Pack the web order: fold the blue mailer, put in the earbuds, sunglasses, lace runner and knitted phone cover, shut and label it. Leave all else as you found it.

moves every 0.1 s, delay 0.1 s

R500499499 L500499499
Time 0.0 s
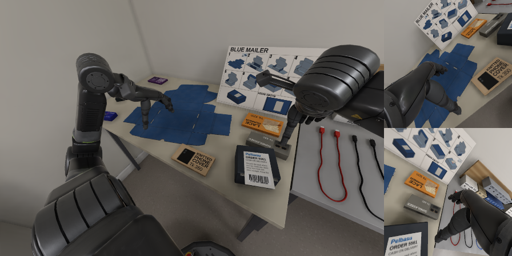C544 R560575317500600500569500573096t515488623i521606624m504606625r487607622l472604602e592547239 L457572341500600500431500427096t515512623i521394624m504394625r487393622l472396602e395584309 E544537

R500496498e499494499 L500496498
R499490498e498481496 L500490498e501495500
R499481497501500499500e497468493 L499483497501500500500e502488500
R499475497e495462492 L499477497e501482499
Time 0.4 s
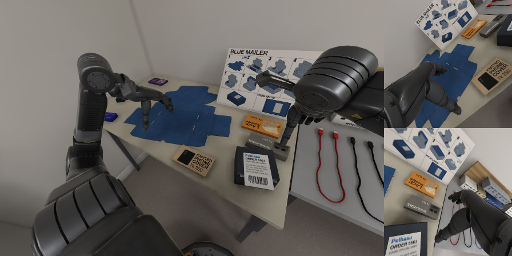C543 R561575318500600500569500573096t515488623i521606624m504606625r487607622l472604602e593546239 L458572342500600500431500428096t515512623i521394624m504394625r487393622l472396602e396586310 E544537

R500471498e493460492 L499472498e499475499
R500469499e492459492 L500469499e498471500
R501474499e493465493 L500473499e498474498
R501475499e493468494 L501474499e498476497
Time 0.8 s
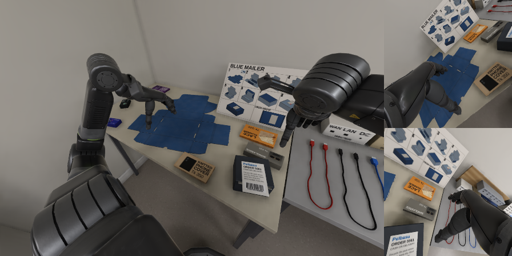C541 R565575322501600500569499572096t515488623i521606624m504606625r487607622l472604602e594541240 L462572346500600500431500428096t515512623i521394624m504394625r487393622l472396602e401587315 E544537

R501476499e493469495 L501475499e498476497
R500477499e493469495 L501476499e498477497
R500477499e494470496 L501476499e498477497
R500477499e494471496 L501476499e499477497
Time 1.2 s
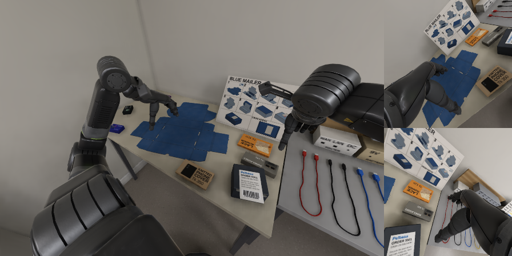C540 R569577325501600500569499572096t515488623i521606624m504606625r487607622l472604602e596540241 L466574350500600500431500428096t515512623i521394624m504394625r487393622l472396602e404587318 E544537

R501476499e494471497 L501475499e499476498
R501476499500500501500e494470497 L501476499e499477498
R501480499e495472498 L501479499e500480498
R501484500e495476498 L501484500e501485497
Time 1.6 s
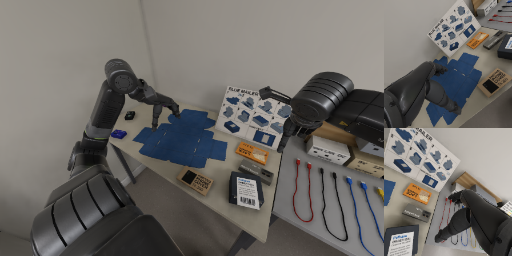C538 R572579328500600500569500572096t515488623i521606624m504606625r487607622l472604602e596538242 L469575353500600500431500428096t515512623i521394624m504394625r487393622l472396602e406588321 E544537

R501490500e496482499 L501489500e502491497
R501497499 L501496499
hold
hold
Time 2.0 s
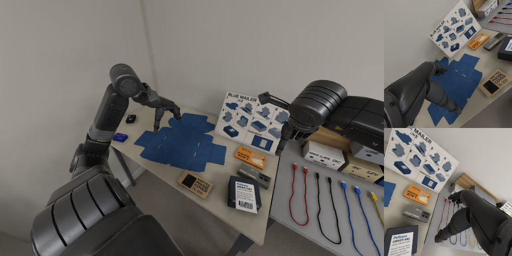C538 R573582330500600500569500572096t515488623i521606624m504606625r487607622l472604602e596536242 L470578355500600500431500428096t515512623i521394624m504394625r487393622l472396602e408589321 E544537

L500497499500500500500
hold
hold
B501504503
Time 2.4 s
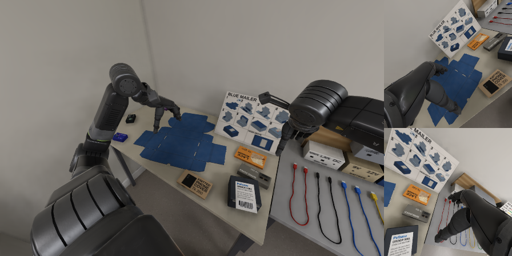C538 R573581330500600500569500572096t515488623i521606624m504606625r487607622l472604602e596536242 L470578355500600500431500428096t515512623i521394624m504394625r487393622l472396602e407589321 E544537

B503511508
B505519515
B507527522
B509535528
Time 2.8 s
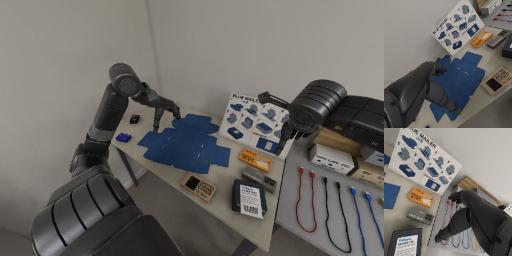C538 R573581330500600500569500572096t515488623i521606624m504606625r487607622l472604602e596537241 L470577355500600500431500428096t515512623i521394624m504394625r487393622l472396602e408589321 E544537

B510541532
R499499501 B511546536
B512552541
B513556544
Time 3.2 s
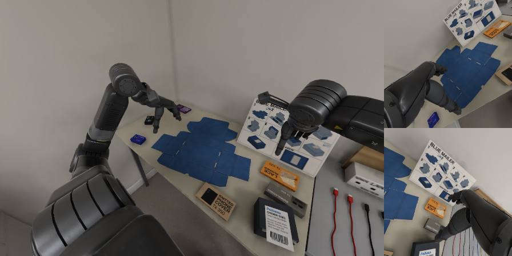C538 R573581330500600500569500572096t515488623i521606624m504606625r487607622l472604602e597536239 L470577355500600500431500428096t515512623i521394624m504394625r487393622l472396602e410589320 E544537

B514558546
B514558546
B513559547
B513556544
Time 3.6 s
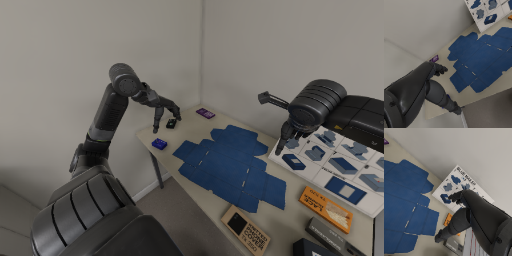C538 R573581330500600500569500572096t515488623i521606624m504606625r487607622l472604602e598536238 L470578355500600500431500428096t515512623i521394624m504394625r487393622l472396602e411589319 E544537

B513554543
B512550540
B510545535
B509539530
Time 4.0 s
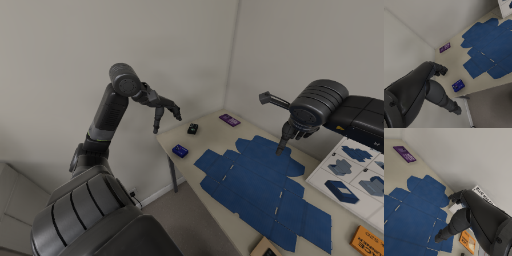C538 R573581329500600500569500572096t515488623i521606624m504606625r487607622l472604602e598536238 L470578354500600500431500428096t515512623i521394624m504394625r487393622l472396602e410589319 E544537

B508532525
L501498497 B507524519
B505516513
B502508507
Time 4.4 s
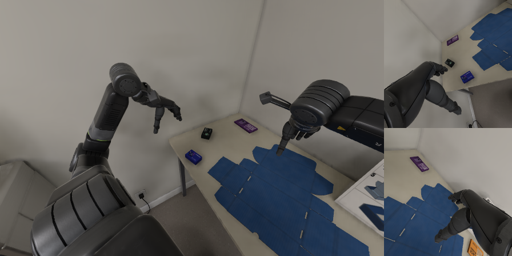C538 R574581329500600500569500572096t515488623i521606624m504606625r487607622l472604602e598536239 L471578354500600500431500428096t515512623i521394624m504394625r487393622l472396602e409589320 E544537

hold
hold
hold
hold
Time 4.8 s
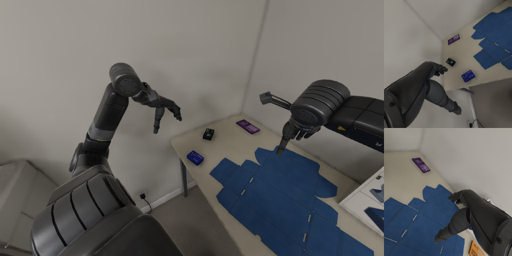C538 R574581329500600500569500572096t515488623i521606624m504606625r487607622l472604602e597536242 L471577354500600500431500428096t515512623i521394624m504394625r487393622l472396602e407589321 E544537

hold
hold
hold
hold
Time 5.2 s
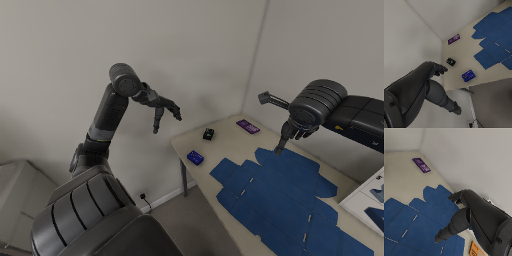C538 R573581330500600500569500572096t515488623i521606624m504606625r487607622l472604602e596536242 L470578355500600500431500428096t515512623i521394624m504394625r487393622l472396602e408589320 E544537

E496501
R500499499 E477506
E446515
E412524
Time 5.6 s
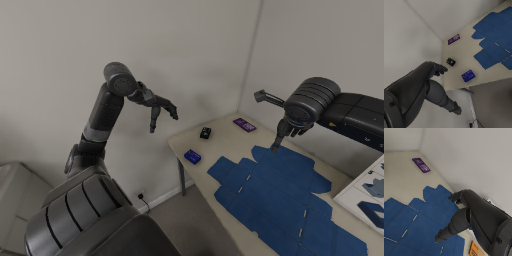C539 R568581333500600500566500575096t515488623i521606624m504606625r487607622l472604602e595536247 L464577353500600500434500425096t515512623i521394624m504394625r487393622l472396602e403589317 E541537

E386532
E377534
E385532
E409525
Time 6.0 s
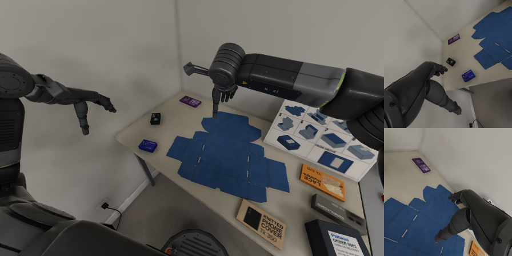C546 R511578356500600500525500597096t515488623i521606624m504606625r487607622l472604602e574533291 L410574327500600500475500403096t515512623i521394624m504394625r487393622l472396602e371585267 E514545

E445515
hold
hold
hold
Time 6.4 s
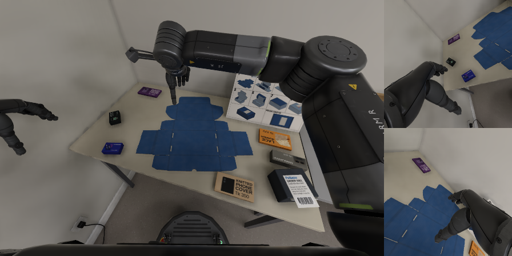C550 R479576357500600500500500600096t515488623i521606624m504606625r487607622l472604602e556531310 L387572304500600500500500400096t515512623i521394624m504394625r487393622l472396602e365584236 E500549

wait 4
Li499500500m500508500r500503501
Li497500500m500530494r500525500l501510505
Li495500500m501553474r501555484l504540505
Li495500500m502551453r502559458l507562483
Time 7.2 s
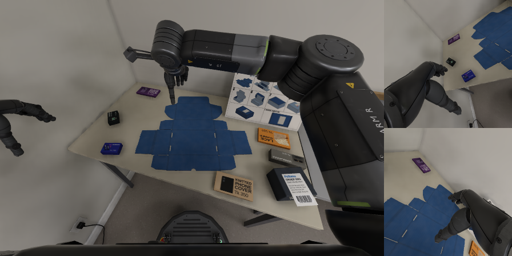C550 R478576357500600500500500600096t515488623i521606624m504606625r487607622l472604602e555531310 L387572304500600500500500400096t515512623i520394624m504406625r487401623l472398603e365584236 E500549

Lm502529457r502537446l506551456
Lm501509476r501512463l503524456
Lm500501492l500502474
Lr501500496l500500494
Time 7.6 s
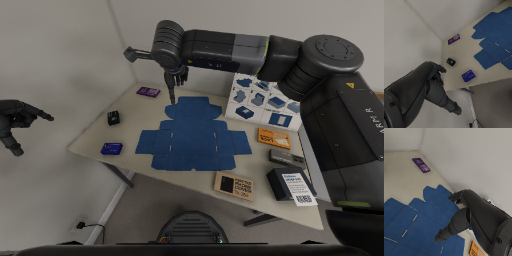C550 R478576357500600500500500600096t515488623i521606624m504606625r487607622l472604602e555531310 L387572303500600500500500400072t515512623i515395624m506456576r489460570l479462569e365584236 E500549

Lm500500499l501500498
Ll501500498
Ll500499498
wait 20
R515519500501491498500t500503501i500497501m500496500r500496500l500497502 L521514507501503500500t500496501i500509502e498495489
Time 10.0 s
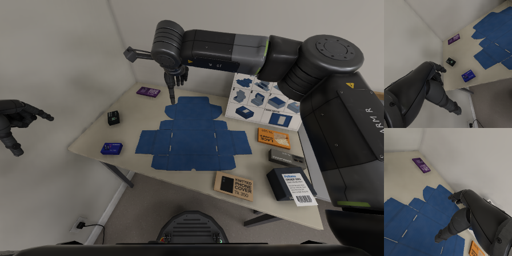C550 R478576357500600500500500600096t515488623i521606624m504606625r487607622l472604602e555531310 L387572304500600500500500400072t515512623i515395624m506456574r491460566l478461560e365584236 E500549

R528539500501481496500t500504501i500498501m500499500r500495500 L541528514502505500500t500491502i500515502e495490482
R536551500501476495500t500515503i500492502m500496500 L553536517502507500500t500489501i500516497e495489488
R536550501502476496500t500503501i500498501m500499500 L555536518502507500500t500488500i500512492e498495503
R533548501502477496500t500512502i500495501m500496500 L551534517502507499500t500490496i500510485
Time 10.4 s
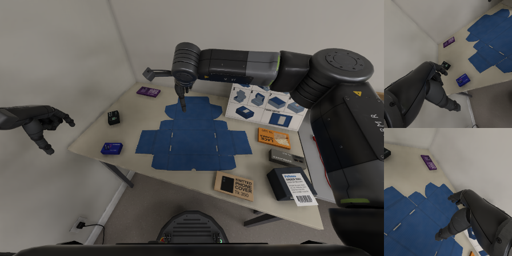C550 R487589357505600502479499598094t515494625i521601626m504604625r488602622l472602604e568538310 L400582308500600501494501400056t515504625i515410625m506456574r491460566l478461560e363580231 E500549

R530545500502478496500t500495499i500504499m500499500 L548532517503506499500t500490490i501509486
R530544500502479496500m500499500 L546533514503506499500t500488483i500503492e505507523
R531544500502479496500t500492498 L547533513503506499500t501490486i501503497e516533531
R533547500503478496500 L552535511503507499500t500496492i500501499e526548533
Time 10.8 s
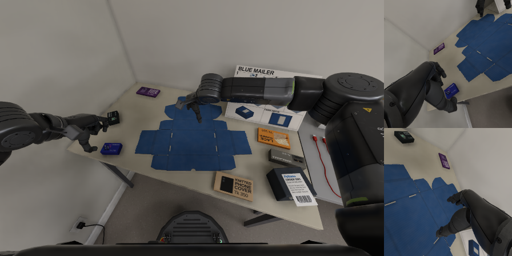C550 R499608358509599507449499586089t515496625i521599626m504601625r487602622l472601604e582548307 L418596315500600504486503401035t516489615i516422609m506456574r491460566l478461560e362577237 E500549

R535548500504477497500 L553537508502507499500t499500501i500502499
R536549500504477497500 L553539502502507499500t500494500i501508498m500500498r500500498l500500498
R535550500504476497500e516510490 L552540498503507499500t500498499i500500499m500500501r499500500l501500500
R527538500503481497500e507498496 L551540494503507499500i500498500m500500501
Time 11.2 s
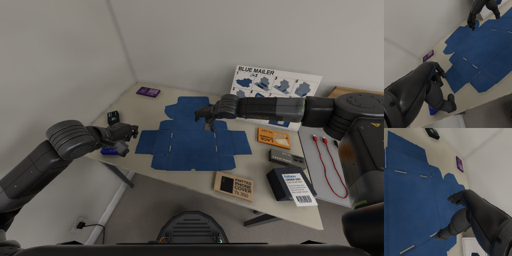C550 R513628358511598515424499565094t515492624i521601626m504601625r487602622l472601604e593556301 L439612318502600506476506403028t515484609i516425607m506456574r491460566l478461560e374596249 E500549

R515518500e501494500 L550541491502507499500r500500501l500500501
L549540490502507499500
R500499499 L549540490502507500500
R500499499500500500500 L550541490502507500500
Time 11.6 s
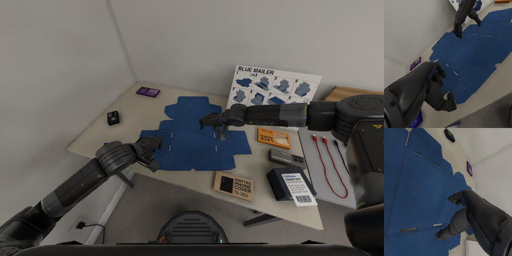C550 R520638359511597520414499552094t515492624i521601626m504601625r487602622l472601604e594555300 L460629316504600509466509406028t516482607i516423607m506456575r490460566l479461560e387611250 E500549

L551541490502506499500
L540533492502505499500
L520516495
L504503499
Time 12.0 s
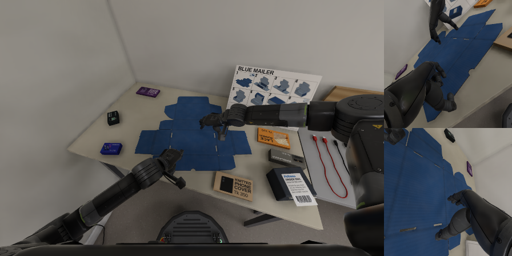C550 R520638359511597519414499552094t515492624i521601626m504601625r487602622l472601604e594555300 L479645312505599511458512410028t516482607i516423607m506456575r490460566l478461560e401621247 E500549

hold
hold
hold
hold
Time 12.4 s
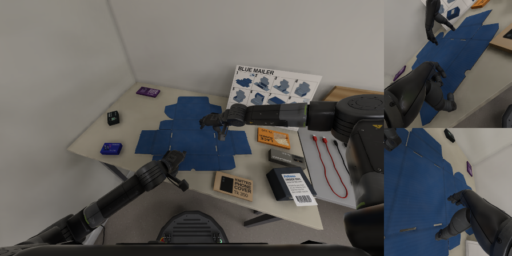C550 R520638359511597519414499552094t515492624i521601626m504601625r487602622l472601604e594555300 L481646312505599511458512410028t516482607i516423607m506456575r490460566l478461560e402622247 E500549

R500499499
L499498499
hold
R500499499
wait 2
R500507499
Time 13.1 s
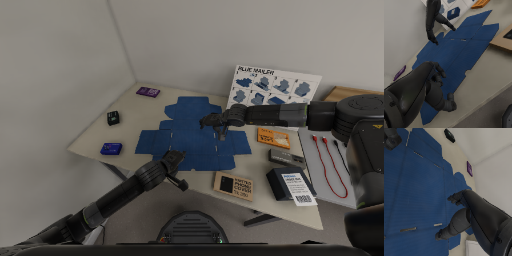C550 R520638359511597519414499552094t515492624i521601626m504601625r487602622l472601604e594555300 L480646312505599511458512410028t516482607i516423607m506456575r490460566l478461560e401622247 E500549

R501515499
R501519499e494508503
R500518499e493504504 L500501500
R500518499e494506503 L500508501
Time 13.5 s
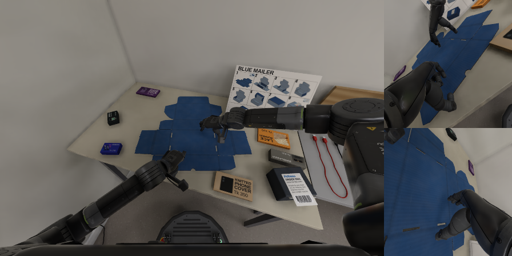C550 R520643358511598519414499552094t515492624i521601626m504601625r487602622l472601604e593558300 L480646312505599511458512410028t516482607i516423607m506456575r490460566l478461560e401622247 E500549

R500518498 L501516502
R501511499 L502514504
L501509506
Rt502502501i502501499 L500504510
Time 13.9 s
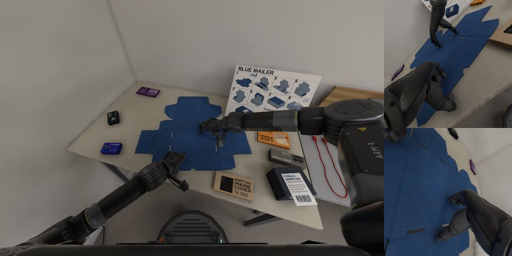C550 R520648359510597520414498552095t514491624i520601626m504601625r487602622l472601604e592560302 L481650313505599511458512410028t516482607i516423607m506456575r490460566l478461560e402622246 E500549

L500501510
Rt502503501i502501499 L501500507
R503509499t502502501i502502499
Rt502504501m500499500
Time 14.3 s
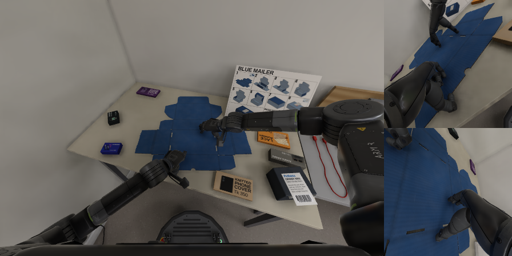C550 R520648359510597520414498552095t513491624i520600626m504601625r487602622l472601604e592560302 L481651316505599511458512410030t517484607i516423607m506456575r490460566l478461560e403622248 E500549

Rt502509502i501500500m500498500 Lt498498499
Rt502515503i501497501m500496500
Rt502516503i501495501 L500499503
Ri501495501 L500497503501500499500
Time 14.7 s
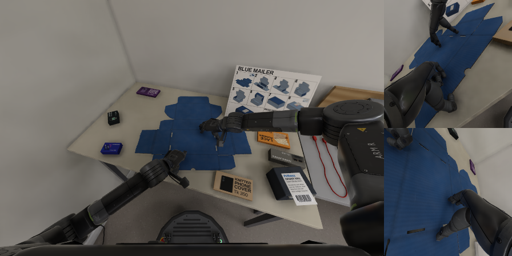C550 R520648359510597520414498552092t513493624i519600626m504599625r487602622l472601604e592560302 L481651316505599511458512410029t516484607i516423607m506456575r490460566l478461560e403622248 E500549

Rt502513502i501496501 L500495503
Rt502511502i501498501 L500494503t499498498
Rt502508501i502500500m500501500 L500493503502500499500
Rt502505501i502500500m500502500 L500491503504500498500
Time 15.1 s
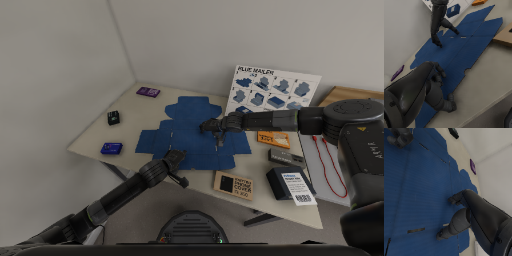C550 R520648359511597520415499552090t513493624i519599626m504597625r487602622l472601604e592560302 L481650316506599512458513410029t516483607i516423607m506456575r490460566l478461560e402622248 E500549

Rt502504501i502500500 L500490503506500497500t499499499
Rt502503501m500502500 L500490502507500497500t501501500
Rt502502501 L500487503509500496500t501502501
L499482505512500495500
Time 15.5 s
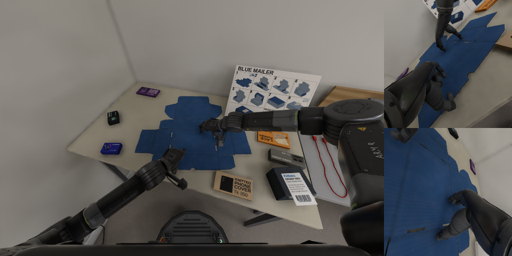C550 R520648359510597520414499552092t513493624i519600626m504599625r487602622l472601604e591560302 L481646317509598519458521412027t515481606i516423607m506456575r490460566l478461560e401622246 E500549

Rt502501501m500501500 L499479508513500494500
Ri502501500 L499479511513500494500
L500481514512500494500
Rt502505501i502498500m500499500 L499482518510500495500
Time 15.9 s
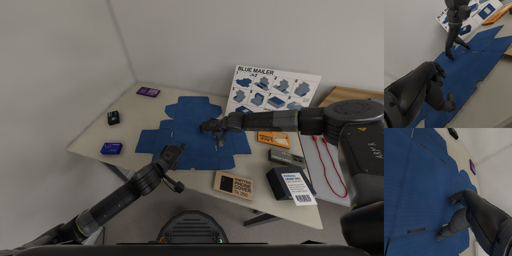C550 R520648359510597520414498552092t513493624i519600626m504600625r487602622l472601604e592560302 L481638320517592536461539417029t516483607i516423607m506456575r490460566l478461560e399621241 E500549

Rt502509502i501497501m500498500 L500485524506500497500e498496514
Rt502511502i501496501 L500489530501500499500
Rt502508502i501496501 L501495533497500501500
Rt502506501i502498500m500501500 L501501534494500503500
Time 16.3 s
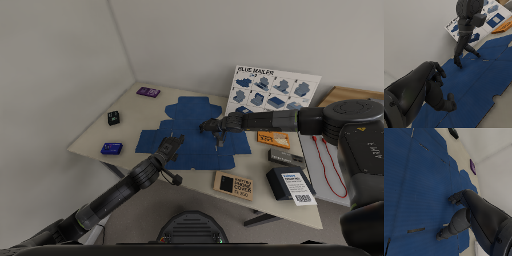C550 R520648359511597520414499552092t513493624i519601626m504599625r487602622l472601604e591560302 L481632329521587544463549421029t516483607i516423607m506456575r490460566l478461560e398620246 E500549

Rt502504501 L501506532491500504500
Rt502503501i502499501 L501511532490500505500
Rt502503501m500501500 L501515529490500505500
Rt502502501 L501518525492500504500
